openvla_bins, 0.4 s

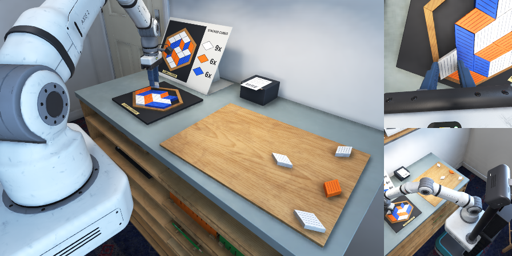R -167 -205 1074, 2 84 54, -32 52 -79, 33. Base. Camera 466, -2 -84 -54

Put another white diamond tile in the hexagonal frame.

128 131 130 128 128 128 72 128 128 128
